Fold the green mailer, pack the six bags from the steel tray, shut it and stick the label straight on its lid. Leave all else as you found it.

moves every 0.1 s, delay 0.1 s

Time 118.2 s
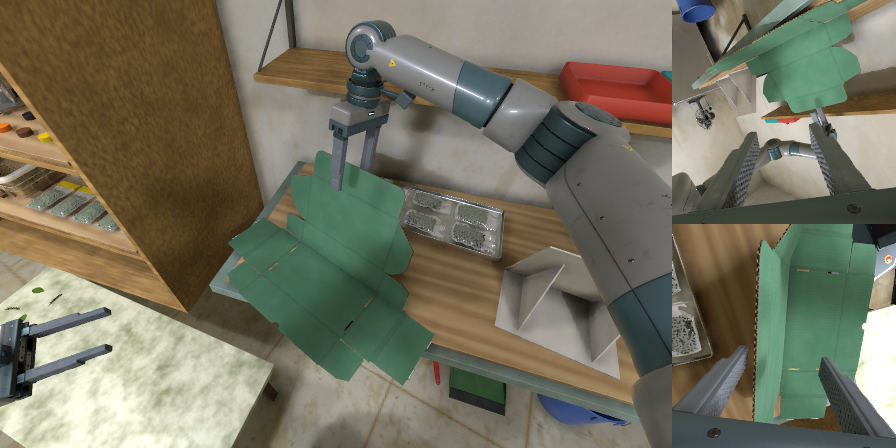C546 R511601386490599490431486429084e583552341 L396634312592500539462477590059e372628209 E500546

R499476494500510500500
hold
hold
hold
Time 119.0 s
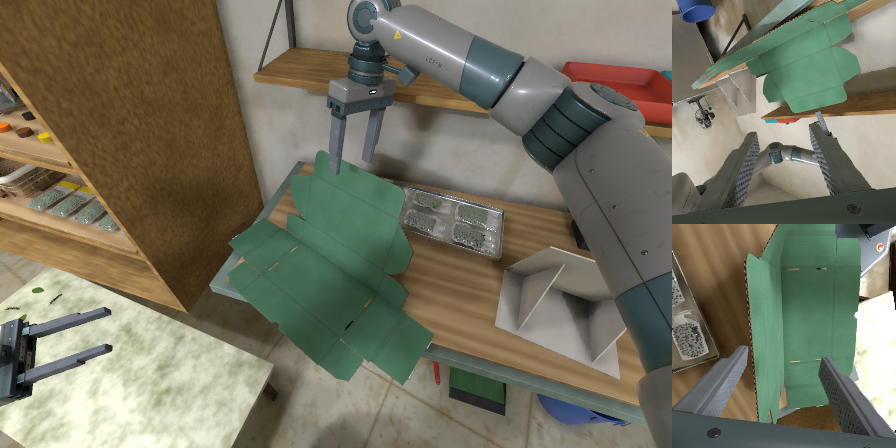C546 R510594385489599491423486437084e583549340 L396634312592500540461478590062e372628209 E500546

R488504475501518502481 L516506507485491495496
R487505471501521503500 L518507508482489494500
R486505469501522503492 L518508508481489494496
R487505470501523503500 L517509507481489494500
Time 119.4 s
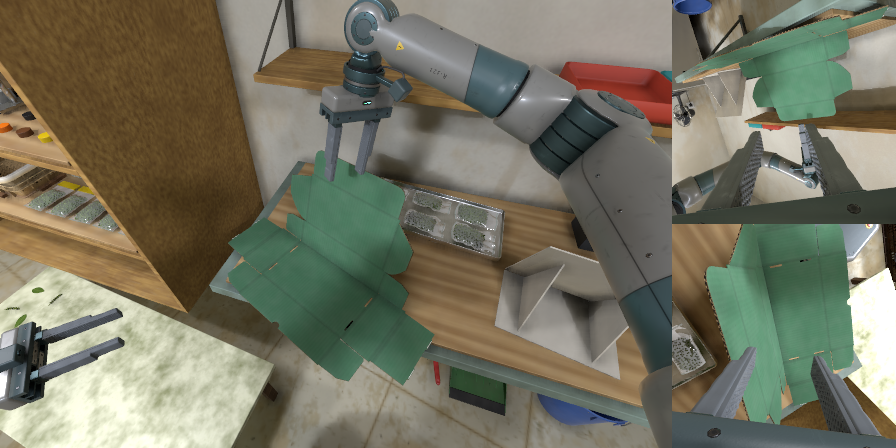C546 R506595378486599495413485452065e587551340 L400636314588502548453494588051e374628204 E500546

R486506470501522503492 L517509508481489494496
R487508472501522503500 L517510507481488494500
R488510473500522503492 L518510507481488494496
R489514475500523503500 L518510506481488494500
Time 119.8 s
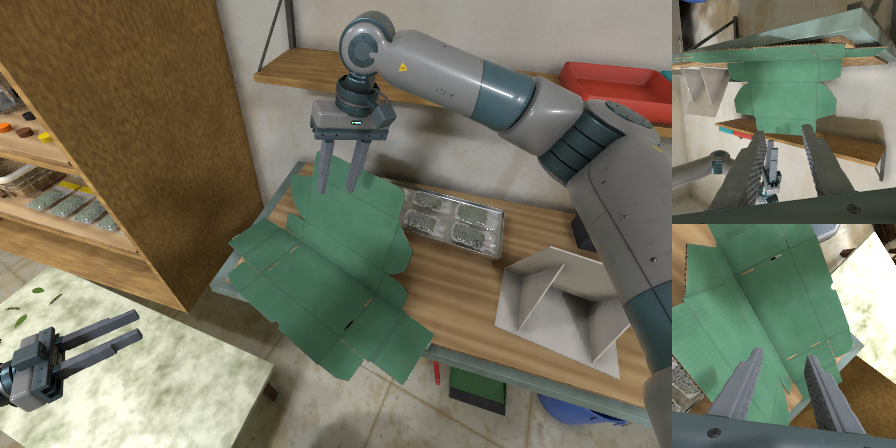C546 R501598368482598502404483479042e591555339 L406640318581509559441520578039e375625196 E500546

R490518476501523502492 L518509507482489494497
R491526480501523502500 L518509507482489494500
R493533485501522502493 L518510508481489494496
R496542492501522503500 L518511508481488494500
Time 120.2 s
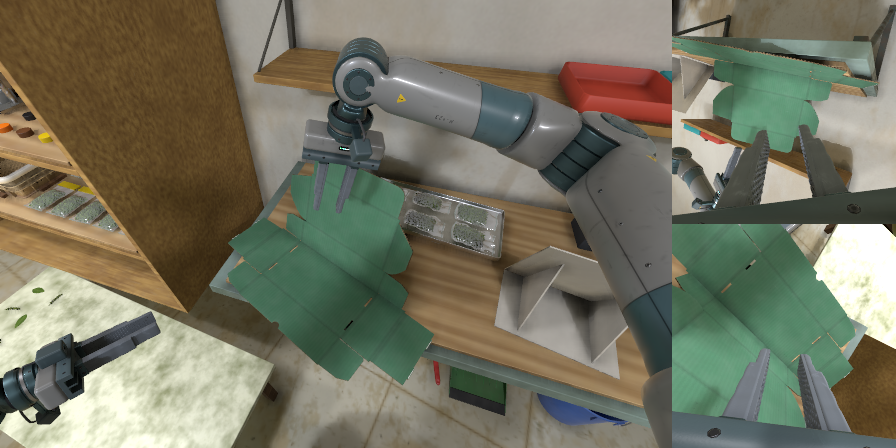C546 R497605361481598508402481505027e591560339 L412644321573517566434540564032e373621192 E500546

R499550496501521503493 L517511508481488494496
R502554500501520503500 L518510507481488494500
R502556502501519502493 L518509506481489494496
R502555503501518502500 L518510505481489494500
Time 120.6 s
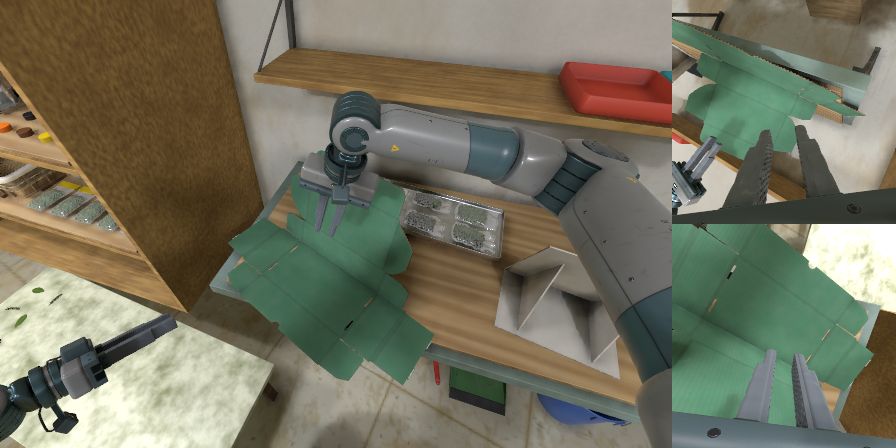C546 R497622360481597514407478529013e593571337 L418648324566527570430557543024e365613193 E500546

R503554503501517502495 L517511505482489494497
R503547502501515502500 L515509504484490495500
R503540501501513502500 L516506503487492495500
R503534501501511502500 L516503502489494495500e455431577
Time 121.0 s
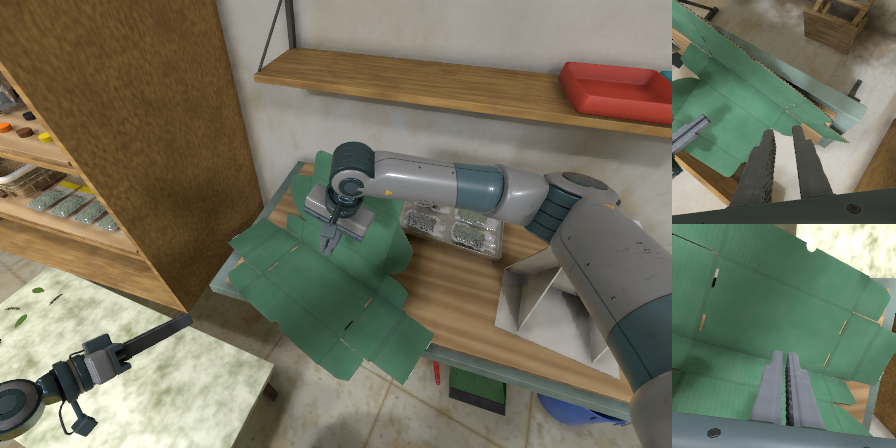C546 R497638361482597517414476544005e593580335 L423651326560536571430567524021e353600202 E500546

R503532501501510501495 L511504502490494496496e468441574
R503532501501509501500 L507505501489493497500
R502532501501508501500 L504506501489493498500
R501532501501507501500 L506507501488493497496
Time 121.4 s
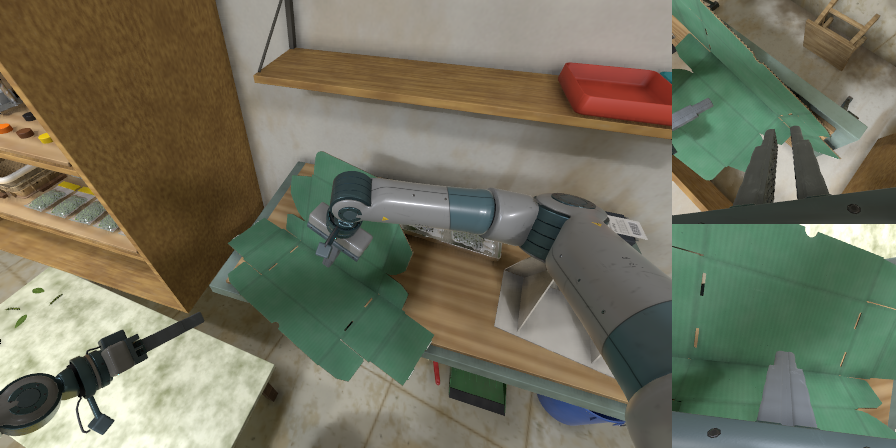C546 R498651361483596520421474555000e593589331 L428654327556543571433574508017e339578230 E500546

R501538500501506501500 L510508501486492496500
R501543500501505501500 L513509502485491496497
R501538499 L513508502486492496500
R501525499 L511507501489494497500
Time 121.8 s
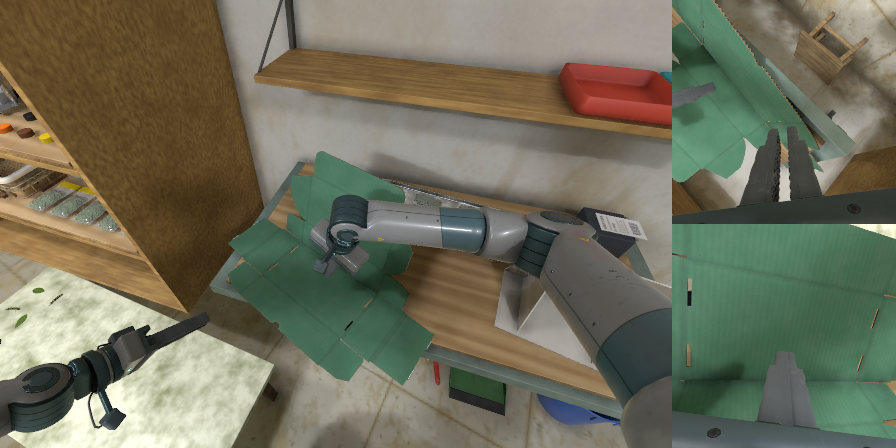C546 R498664362484596522425473560000e592597328 L431656328551551569437577490009e339578238 E500546

R501513499 L509505500491496498500e501503514
R501508498 L508504499493497498500e501499517
R501507499 L508503499494497498500e500496521
R502508499 L506503500494497498500e500494522
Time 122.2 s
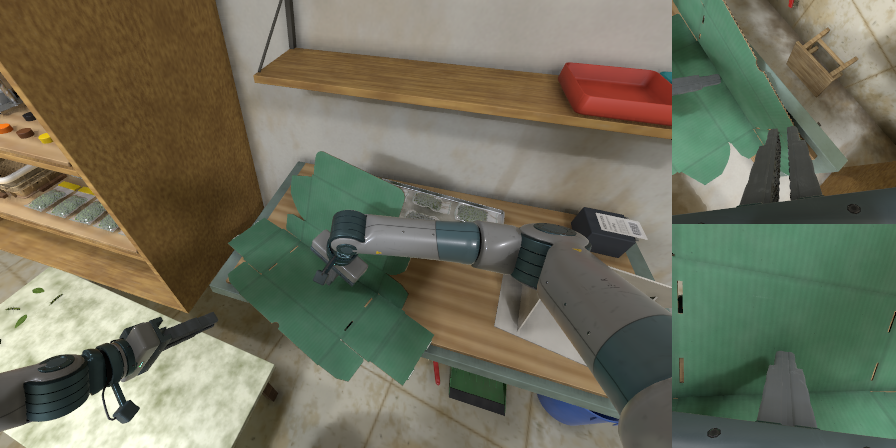C546 R498670362483596523425473561000e592599327 L434659328550557566440577479009e340578243 E500546

R502506500 L506503501494497498503e501493523
R502503499 L507503501494497498503e502493525
L508503501494497498495e503492527
L508504501494496498500e503492529
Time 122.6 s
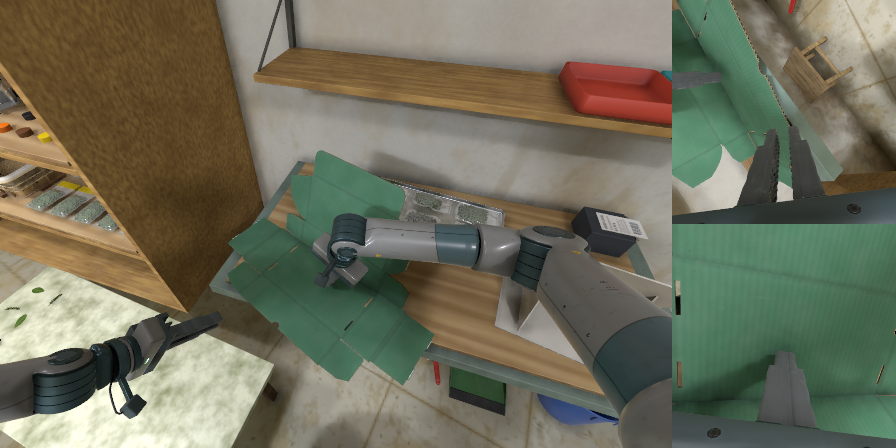C546 R498672362483596523425473561000e592600327 L436660329549560564443577472012e340576251 E500546

L508504501493496498500e504492529
L508505501493496498500e505491530
L509506501493496498495e507490534
L513509502491495498500e511489545
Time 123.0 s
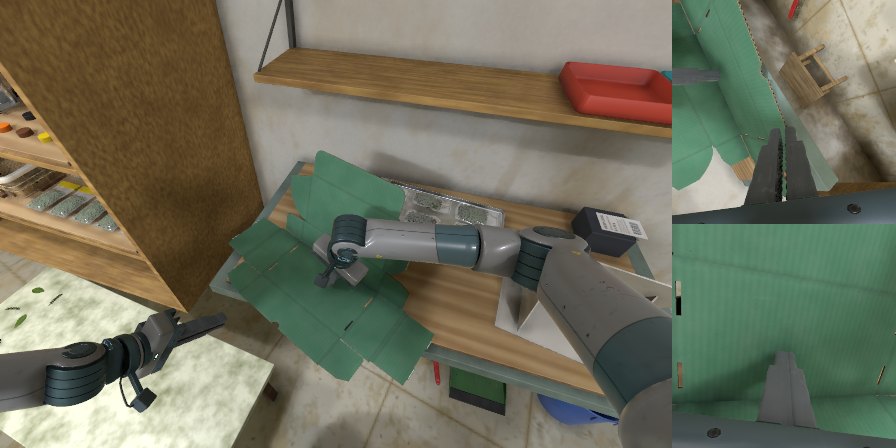C546 R498672362483596523425473561000e592600327 L438661330548563561447576463000e342573260 E500546

L517513502489494497500e516489556
L518518503489493497500e518496553
R501499500 L514516502492495498500e514502536
hold
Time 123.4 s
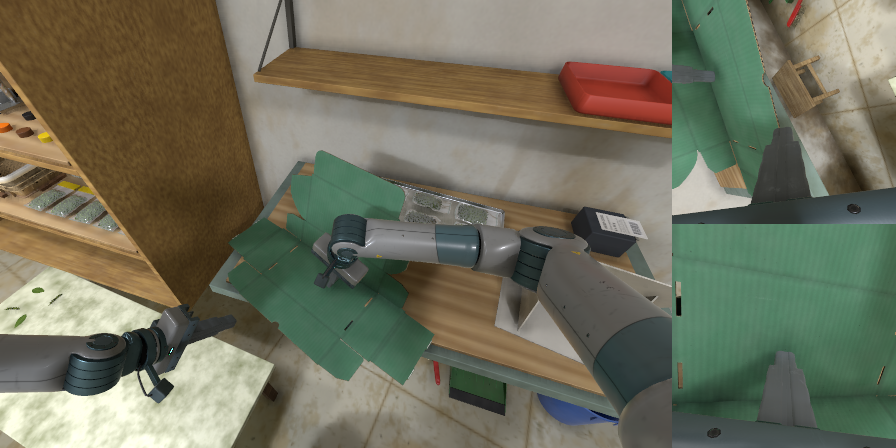C546 R498672362483596523425473561000e592600327 L443666331546568557452573452000e346571276 E500546

hold
hold
hold
hold
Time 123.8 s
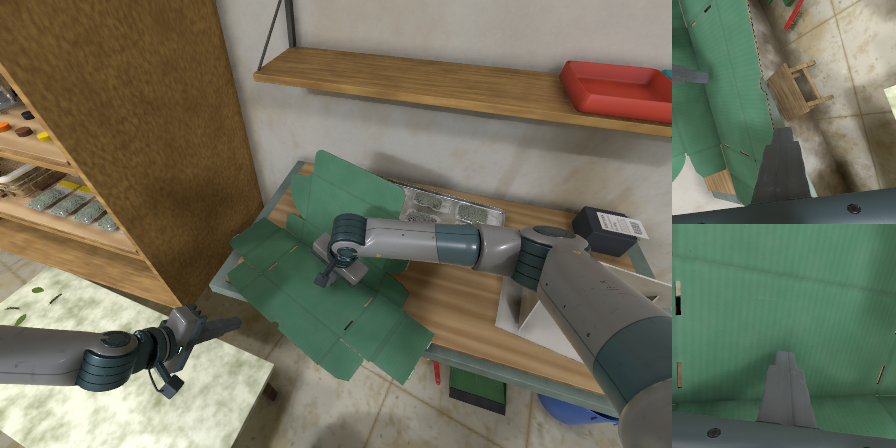C546 R498671362483596523425473561000e592600327 L444667331546569556453572449000e347571277 E500546

hold
hold
hold
L501499498501501500500
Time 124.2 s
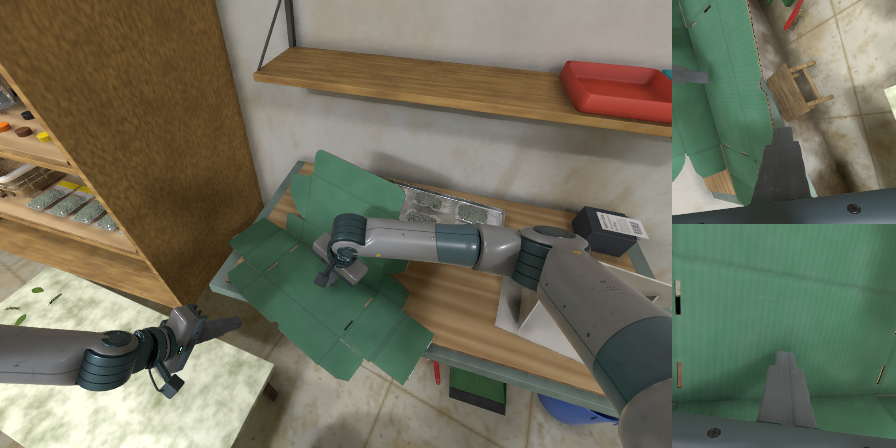C546 R498671362483596523425473561000e592600327 L444667331546569556453572449000e347571277 E500546

L503498499502502501500
L505496499504504502500
L508494500506507502500
L511491500508511503500
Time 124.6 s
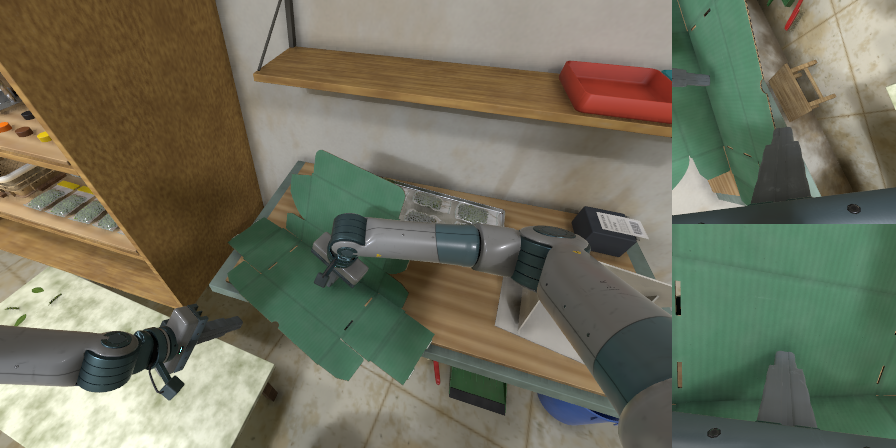C546 R498671362483596523425473561000e592600327 L445666331547568557450573454000e347571277 E500546

L513489500510513504500
L515487500513516505500e500502498
L517486499516519506500e500504497
L519484498519521508500e499505496
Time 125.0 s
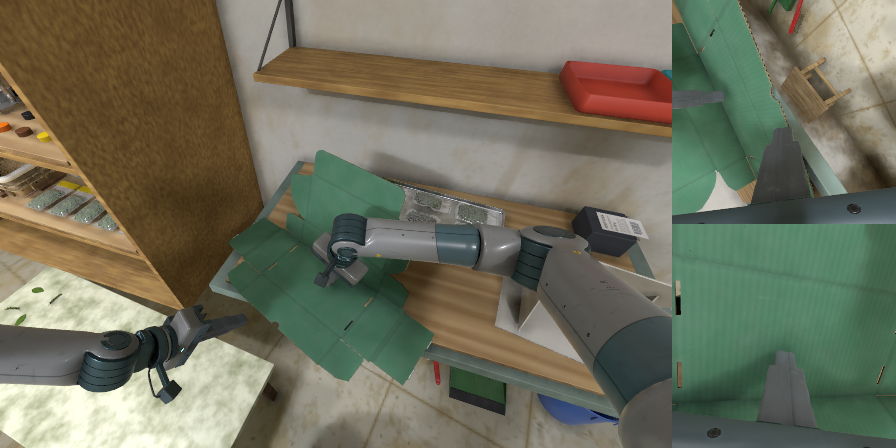C546 R498671362483596523425473561000e592600327 L449664331552564557441575470000e347572277 E500546

L521482497522523509500e500504497
L523480495524526510500e500504497
L524480493527528511500e500504496
L525479491529529512500e499505496
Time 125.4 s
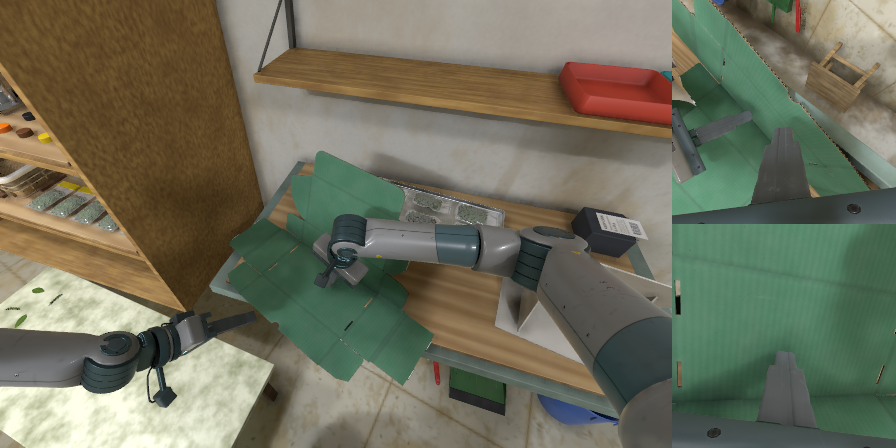C546 R498672362483596523425473561000e592600327 L457658330563554556429569512000e347573276 E500546

L525479489532530513500e499505495
L525479486535531514500e499505495
L524480483538533515500e499505495
L523481481540534516500e499505495
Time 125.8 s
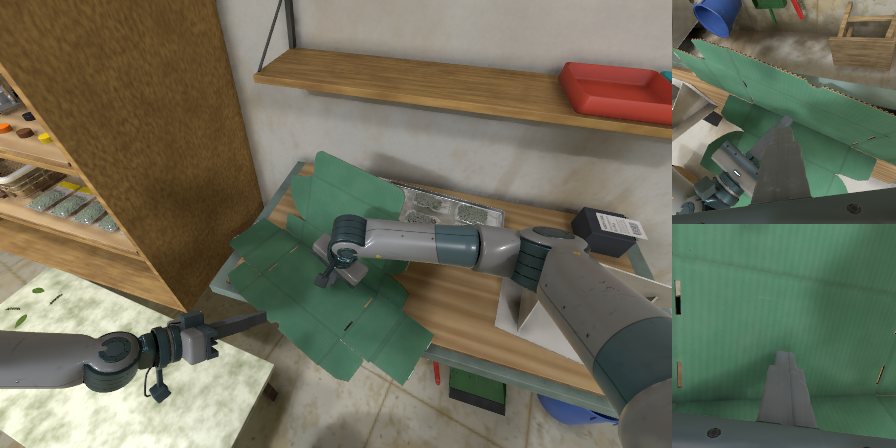C546 R498672362483596523425473561000e592600326 L465651326574545550433543560000e347575274 E500546

L522483478543534517500e499506494
L521485477545534518500e499506494
L519488474548535519500e499506494
L516492474549535519500e499506494
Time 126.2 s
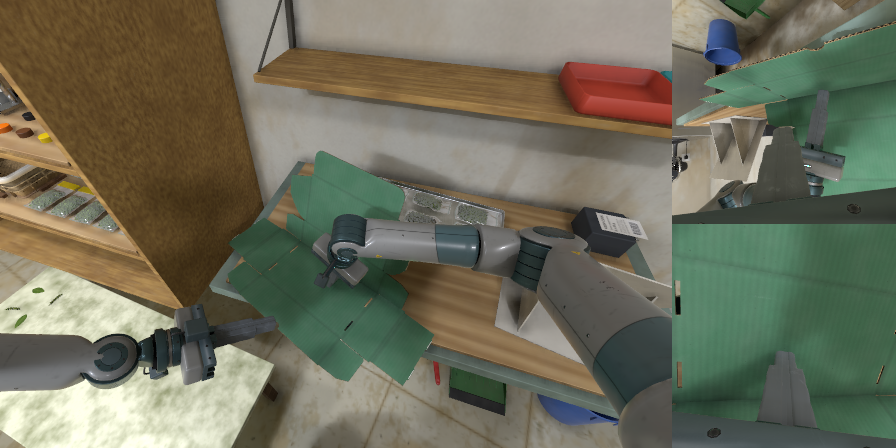C546 R498672362483596523425473561000e592600327 L472646319583538540461491591000e346577272 E500546

L513495473551535520500e499506494
L510499473552535520500e499506493
L508502474554535520500e499506494
L505507476555535521500e500506494
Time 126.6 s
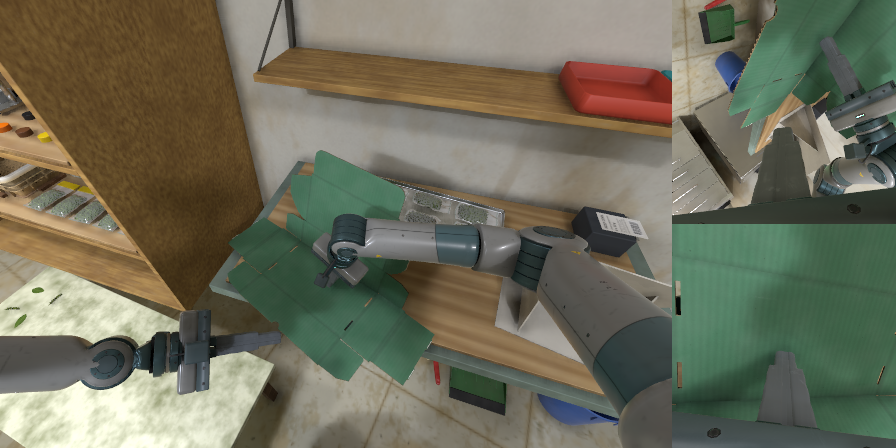C546 R498672362483596523425473561000e592600327 L475645311588538527505434575000e345578269 E500546

L502510479555535521500e500505495
L499513482555534521500e500505495
L495516485554534522500e499505496
L492518489554534522500e499504495
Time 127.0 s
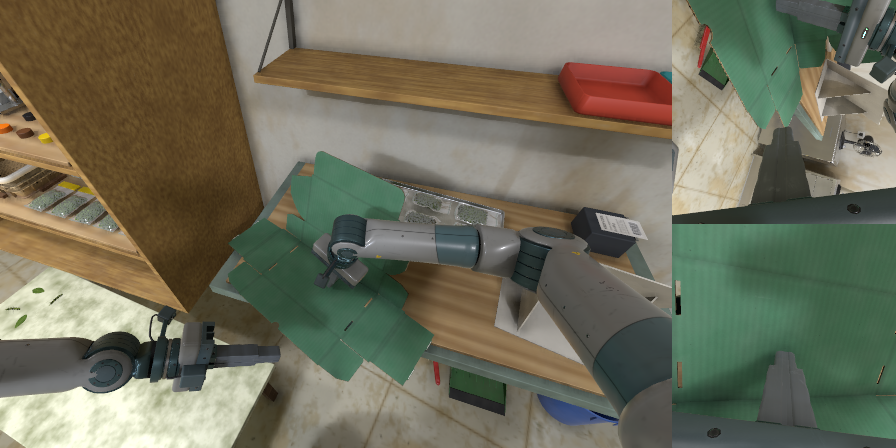C546 R498672362483596523425473561000e592600327 L474649305588544520540411521000e345579268 E500546

L489519494554534522500e499503495
L486520498552533522500e500502495
L484520503551532523500e499503496
L482519507549531524500e499503496
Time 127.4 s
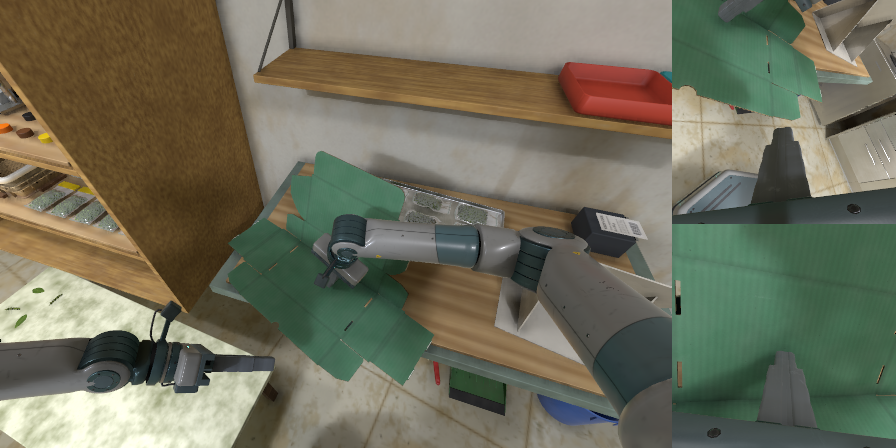C546 R498672362483596523425473561000e592600327 L470656303582555517555433450000e345581265 E500546

L481517511547531524500e499503495
L479515514545530524500e499502495
L479513517543528524500e499502495
L478511518541527524500e499502495
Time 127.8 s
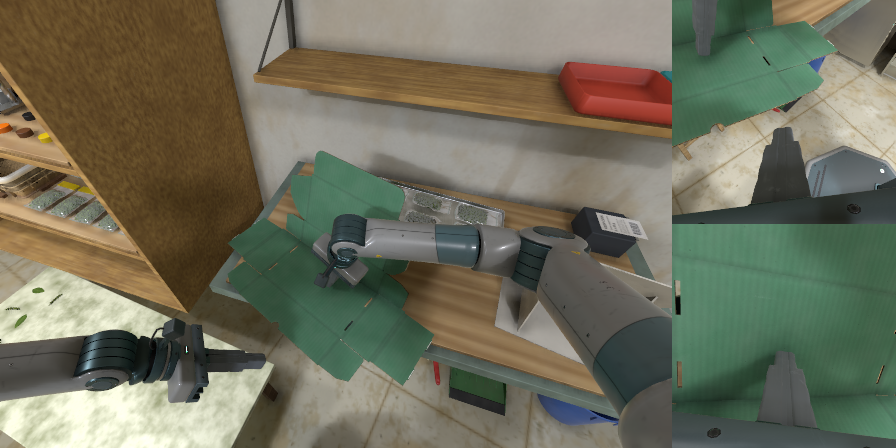C546 R498672362483596523425473561000e592600327 L463662308571567524537494407000e344581263 E500546

L479508521538525523500e499502495
L479506521535524523500e499502496
L480504522533522522500
L481501521531520521500
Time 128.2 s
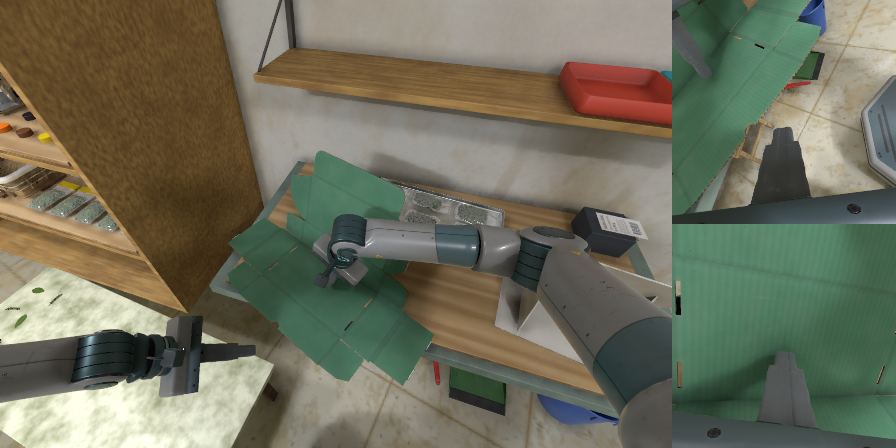C546 R498672362483596523425473561000e592600327 L456665314562571533509535407000e344582261 E500546

L482499520528518520500
L484498519525515519500e500502496
L485497518522513518500e500503496
L487496516519512516500e500503496
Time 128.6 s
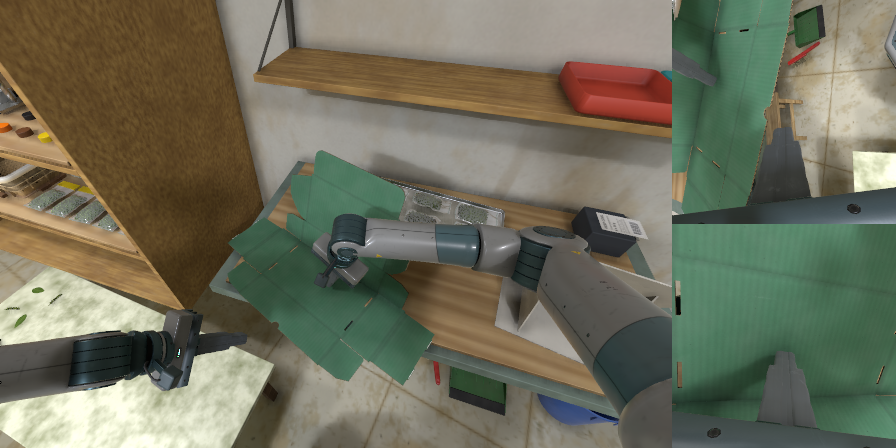C546 R498672362483596523425473561000e592600327 L450665321553572544480562424000e344581260 E500546

L489496514516510514500
L491495512514508512500
L493496509511506510500
L495496506508505507500
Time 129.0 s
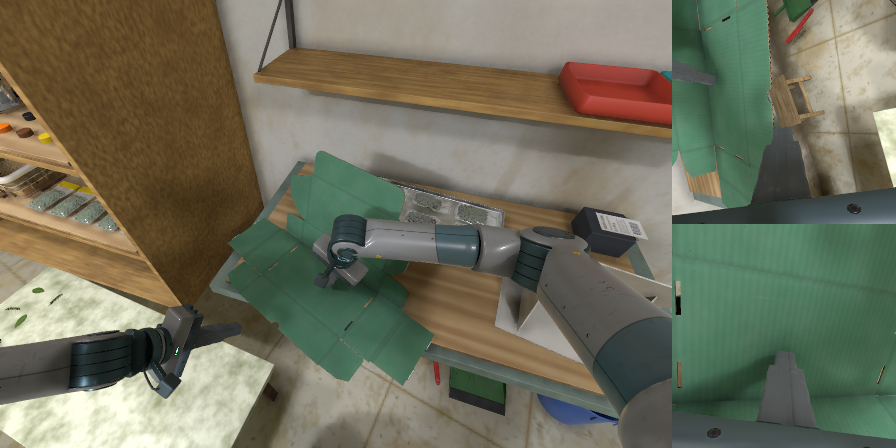C546 R498672362483596523425473561000e592600327 L446664327547571552459570441000e344582259 E500546

L496497504505503505500
hold
hold
hold
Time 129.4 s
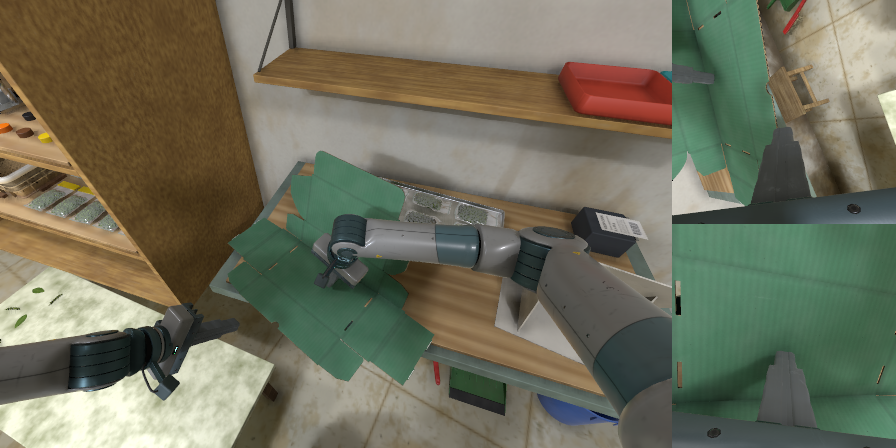C546 R498672362483596523425473561000e592600327 L444663328545571554455570445000e343582259 E500546

R500501499 L504503501
R500502500 L507508502
R500504500 L511516504
R500504500 L514521506
R500505499 L516525507
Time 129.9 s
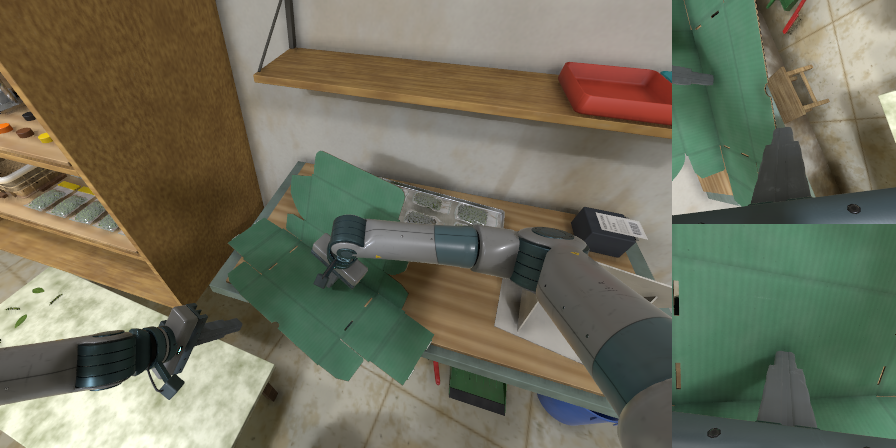C546 R498673362483596523425473561000e591601327 L446666329545571554455570445000e345585261 E500546

R500504499 L517525507
R500505499 L517525509
R500504499 L517522511
R501505499 L518520514
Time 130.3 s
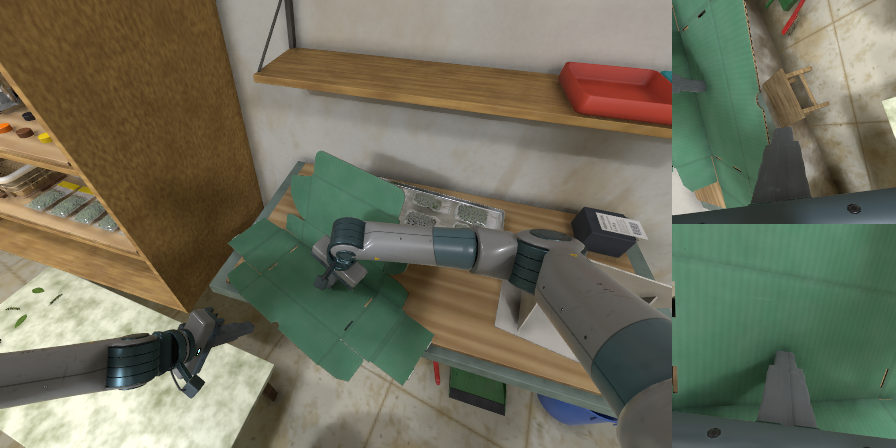C546 R498674362483596523425473561000e591601326 L451675332545571554455570445000e349593265 E500546

R501506500 L517518516
L515515515
L512511513
hold
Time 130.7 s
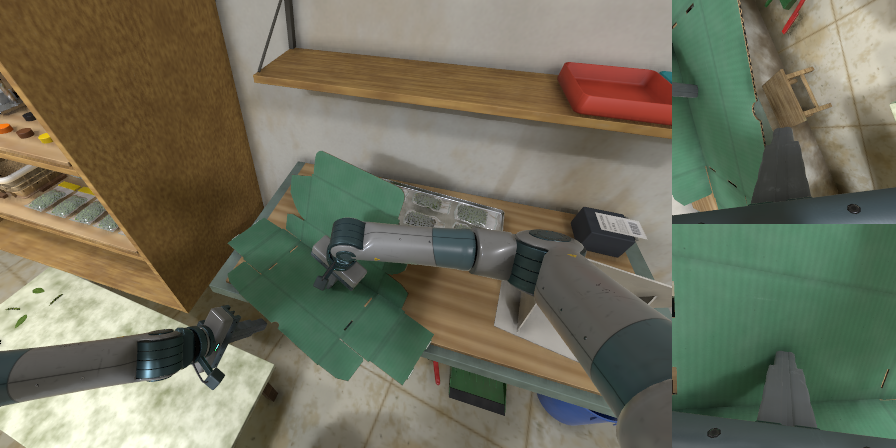C546 R498675363483596523425473561000e591602327 L457682338545571554455571445000e355601271 E500546

L504502504
hold
hold
hold
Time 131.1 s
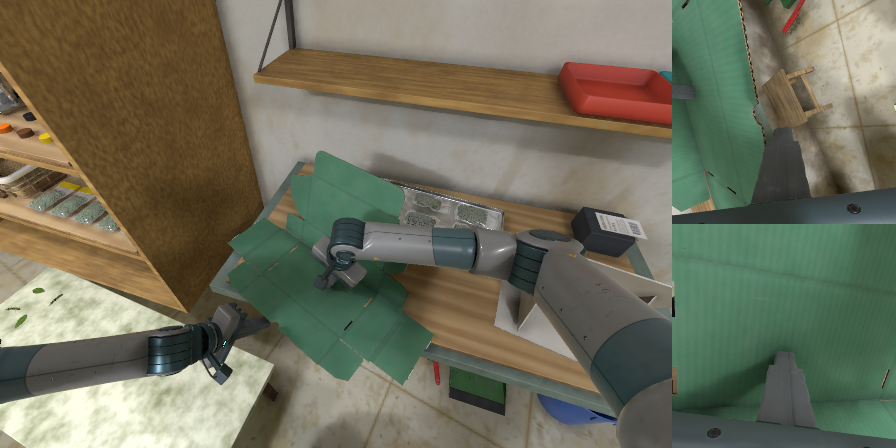C546 R498675363483596523425473561000e591602327 L458683339545571554455570445000e356602272 E500546

hold
R501507500 L502495500
R500508500 L502492500
L502490501
L501490501
L500489501
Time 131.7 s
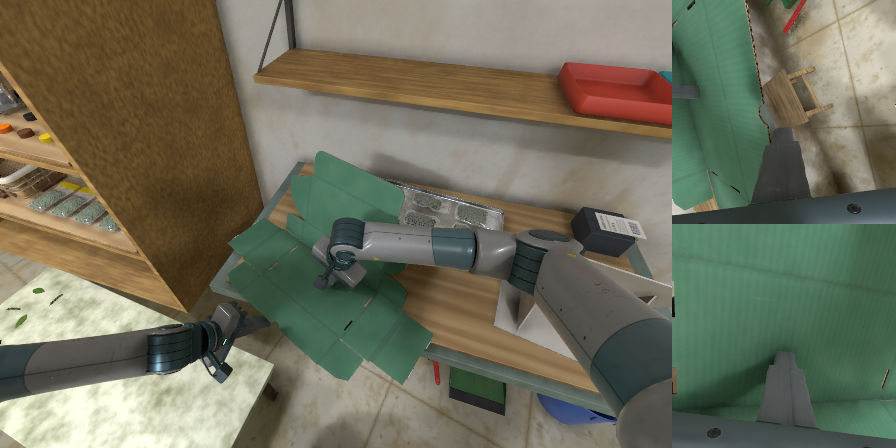C546 R497675363483596523425473561000e590602327 L458681340545571554455571445000e356601273 E500546

L500488501
L501485501
L502483502
R501508499 L503482502
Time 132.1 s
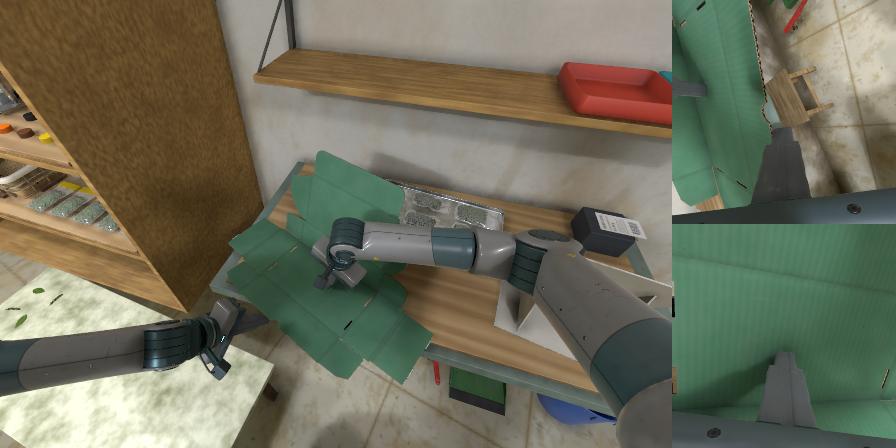C546 R497675363483596523425473561000e590602327 L458678340545571554455570445000e355599274 E500546

L504482502
R501508499 L505481503
L506481504
L507482505
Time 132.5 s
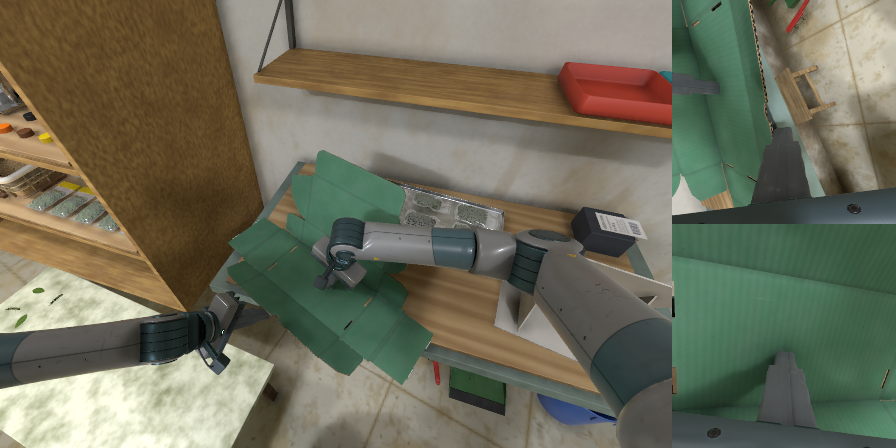C546 R498675363483596523425473561000e591602327 L459672341544571554455570445000e355597275 E500546

L507483506
L508484507
L508486507
L509488508
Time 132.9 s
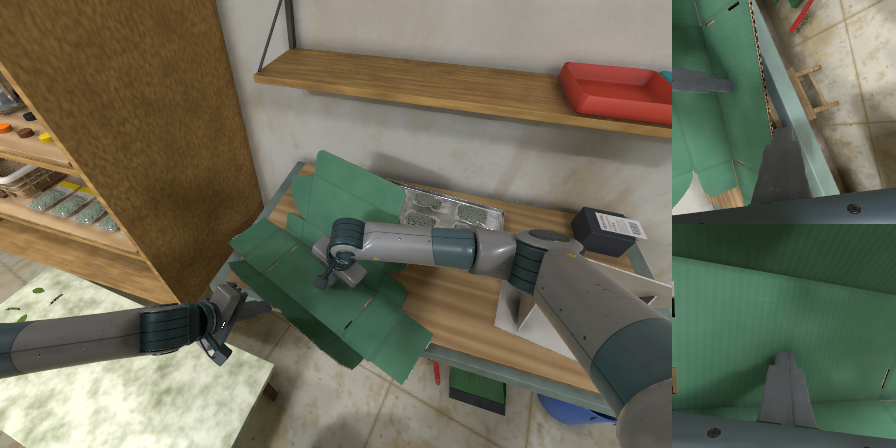C546 R497675363483596523425473561000e591602327 L461667343544571554455570445000e355595278 E500546

L509489508
L509490509
L509491509
hold
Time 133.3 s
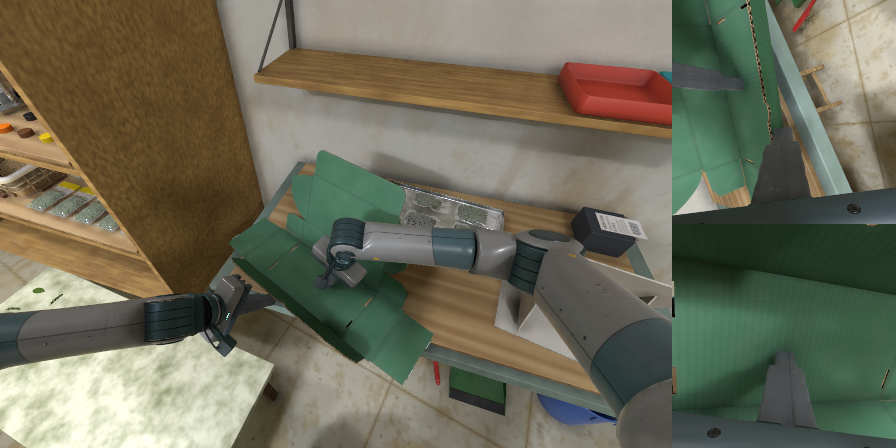C546 R498675363483596523425473561000e591602327 L463664345544571554455570445000e357595281 E500546

hold
L503498502501501499500
hold
hold
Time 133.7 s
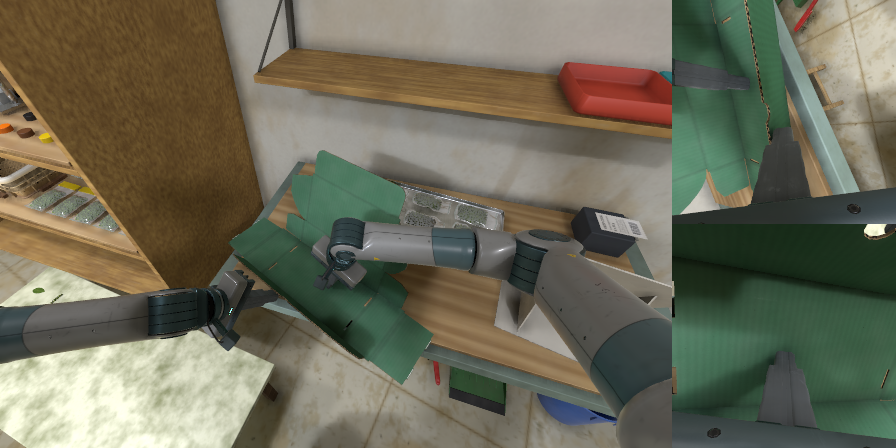C546 R498675363483596523425473561000e591602327 L465663347545571554454570445000e357595282 E500546

hold
L504498503
L506497505
L508496508
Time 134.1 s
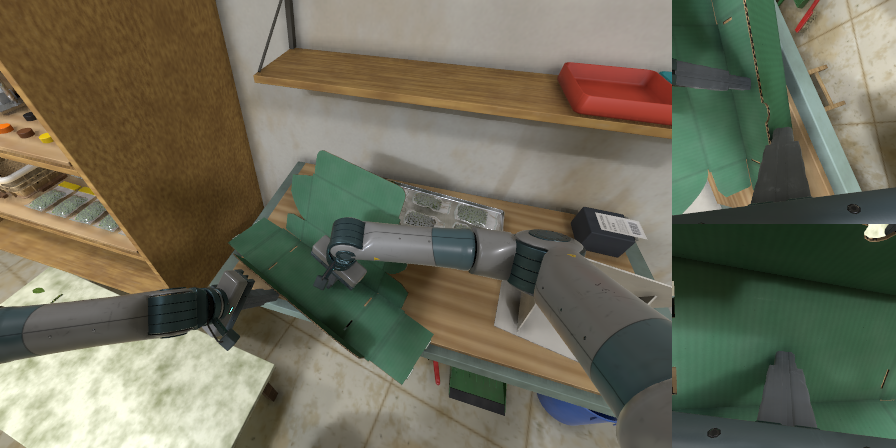C546 R498675363483596523425473561000e591602327 L465662347545571554454570446000e358595283 E500546

L509497510
L510497511
L510498512
L511500512
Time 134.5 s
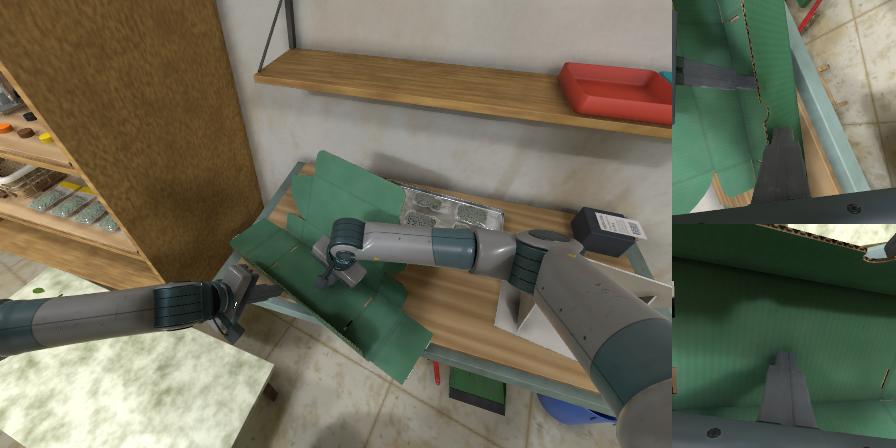C546 R498675363483596523425472561000e591602327 L467661351545571554455571446000e360595287 E500546

L511501513
L511502512
L510503512
L510505511
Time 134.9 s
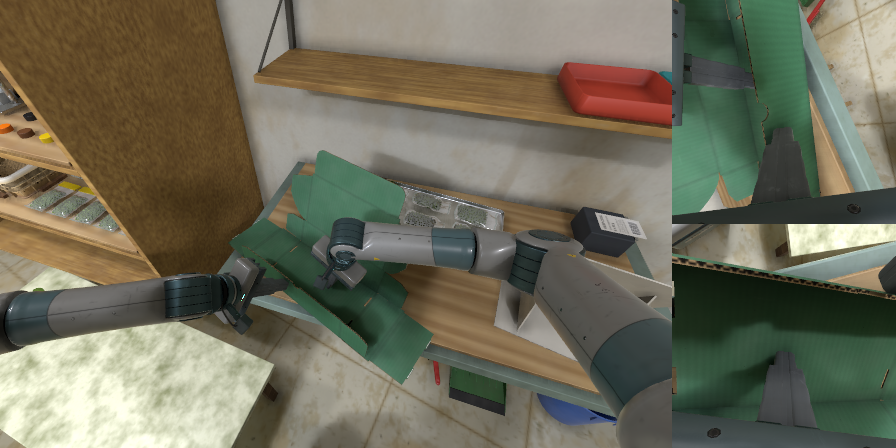C546 R497675363483596523425472561000e591602327 L470661354546571554455571446000e362596289 E500546

L509506510
L509508510
L509509509
L508511509
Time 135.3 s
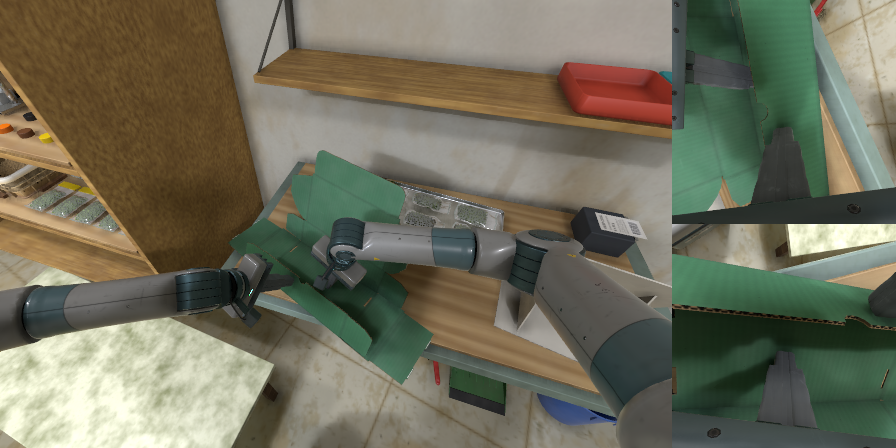C546 R497675363483596523425472561000e591602327 L473662358546570554455571446000e365598292 E500546

L508512509
L507511507
L505510505
L504509503
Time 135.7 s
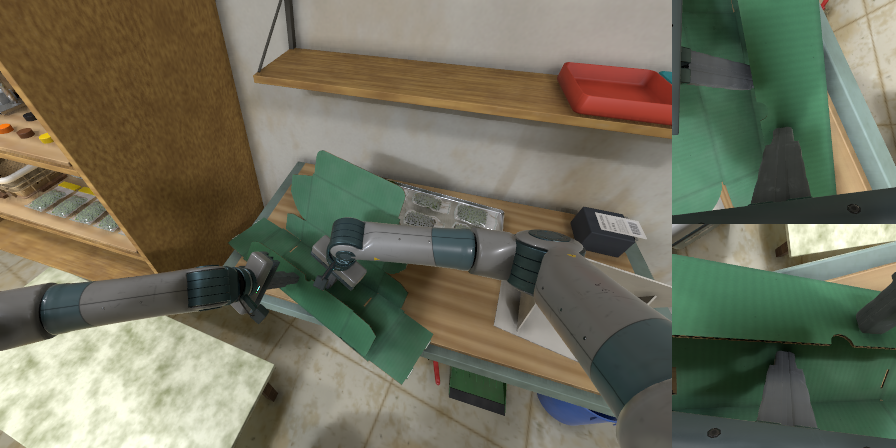C546 R497675363483596523425472561000e590602327 L476664361546570555455571446000e368600294 E500546

L502508502
L501507501
hold
hold
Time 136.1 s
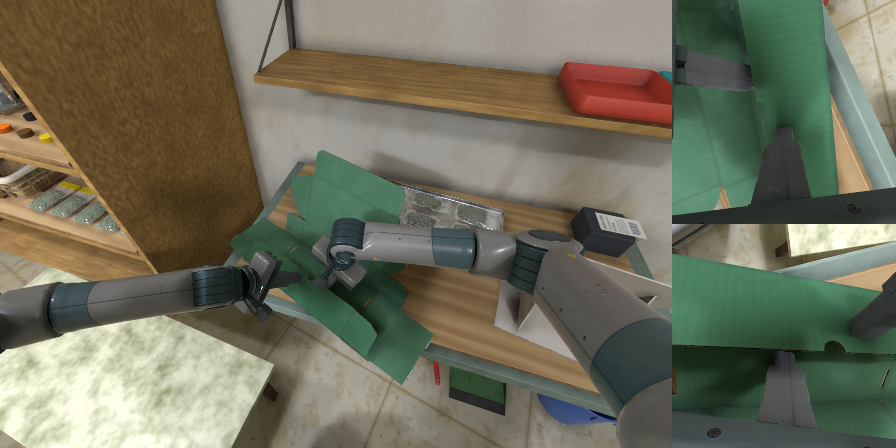C546 R497675363483596523425472561000e590602327 L477665362546570555455571446000e369601295 E500546

hold
hold
L500505499
hold
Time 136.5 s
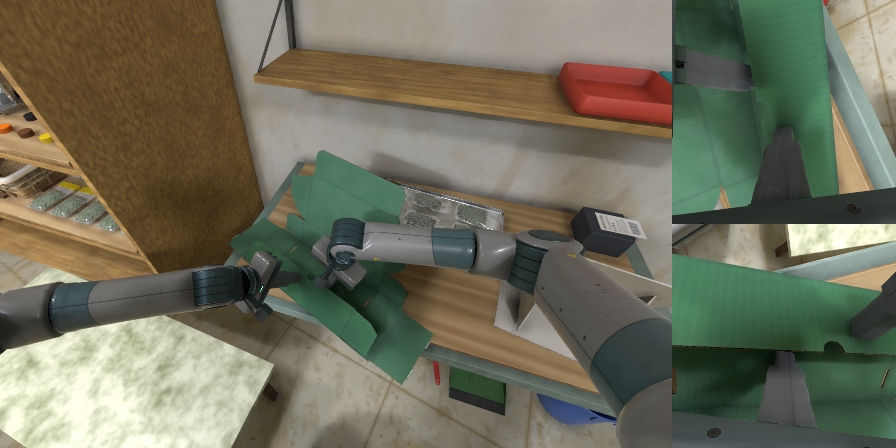C546 R497675363483596523425472561000e590602327 L477665362546570555455571446000e369601295 E500546

hold
hold
hold
hold
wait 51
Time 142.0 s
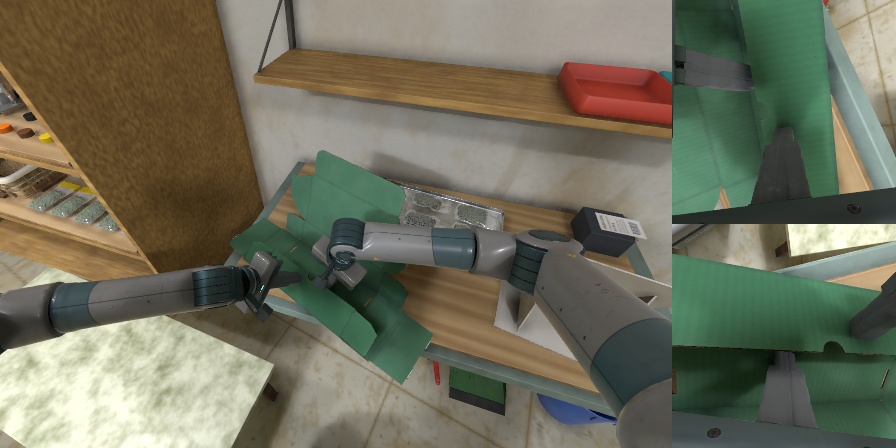C546 R497675363483596523425472561000e590602327 L477665362546570555455571446000e369601295 E500546

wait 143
L499503498
L498501497
L496498495
L494496492
L492494490
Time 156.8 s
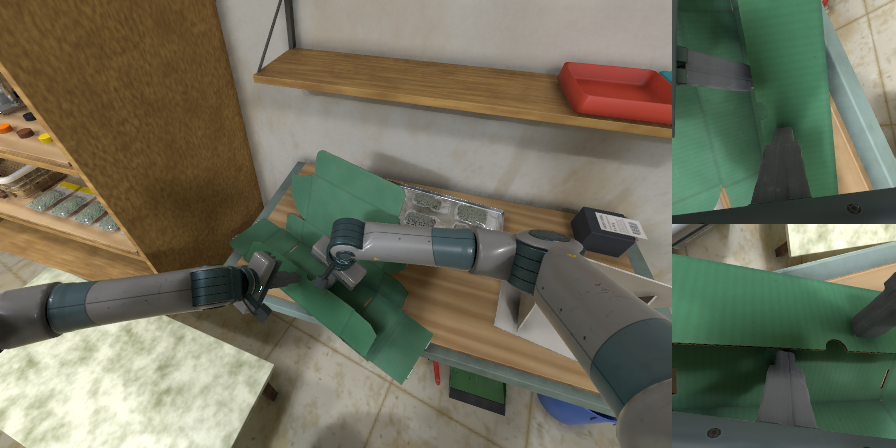C546 R497675363483596523425472561000e590602327 L476665361546570555455571446000e368600295 E500546

L491494488
L491494488
L490495487
L490496488
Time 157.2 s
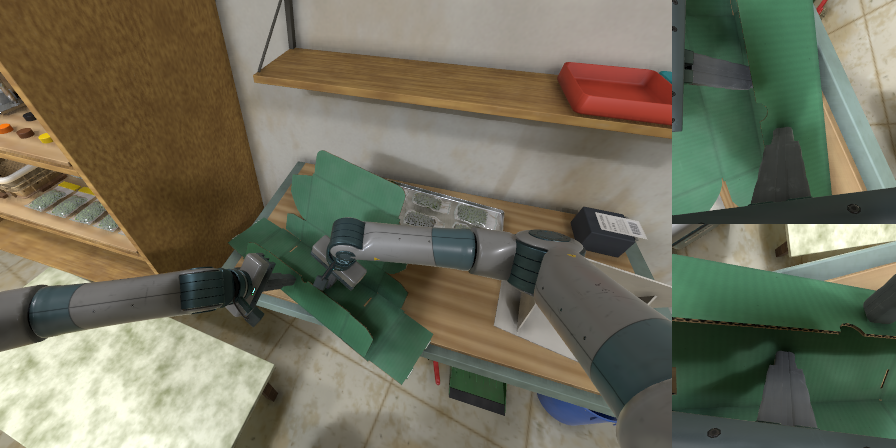C546 R497675363483596523425472561000e590602327 L473662357546570555455571446000e365598292 E500546

L490496488
L490497488
L490498487
L490500486
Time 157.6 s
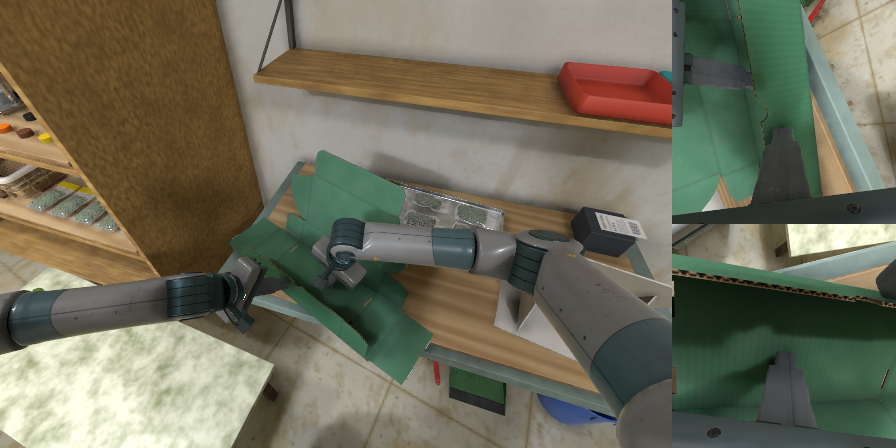C546 R497675363483596523425472561000e590602327 L470661354546571554455571446000e362597289 E500546

L490501487
L491502488
L491503489
L489503493498500502500
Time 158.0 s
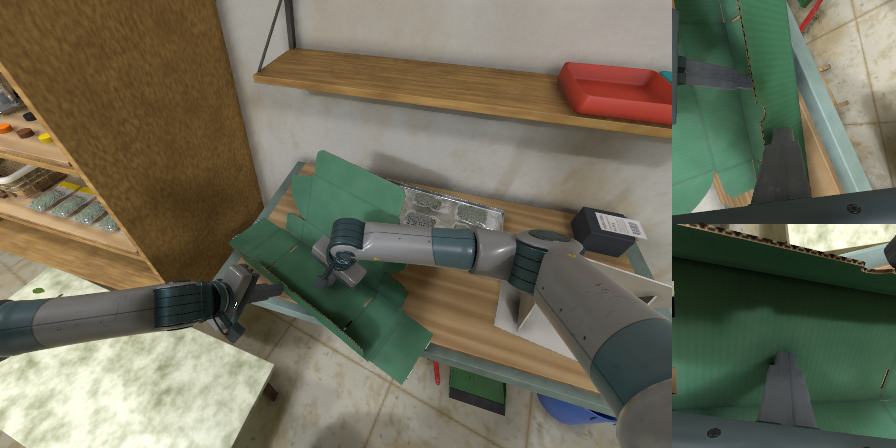C546 R497675363483596523425472561000e590602327 L466661349545571554455571446000e358595284 E500546

L485502497495500503500
L479500502492500506500
L473499504489501507500
L469499506487501509500
